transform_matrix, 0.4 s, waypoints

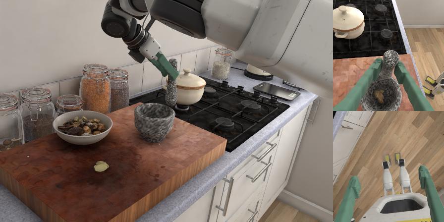R 355 20 461, 0 0 -100, 0 -100 0, 124. L 605 593 274, 38 -65 -66, -86 -50 0, 26. Camera -335 744 571, 90 -15 -41, -12 -99 11
right matrix: 1.000 0.003 -0.002 0.355 0.003 -1.000 0.004 0.020 -0.002 -0.004 -1.000 0.461; gripper: 0.124
left matrix: 0.333 -0.864 0.378 0.605 -0.565 -0.504 -0.653 0.593 0.755 0.004 -0.656 0.274; gripper: 0.026

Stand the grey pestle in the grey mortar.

right matrix: 1.000 0.003 -0.002 0.355 0.003 -1.000 0.004 0.019 -0.002 -0.004 -1.000 0.461
left matrix: 0.355 -0.865 0.354 0.597 -0.608 -0.501 -0.616 0.606 0.711 0.003 -0.703 0.264; gripper: 0.000
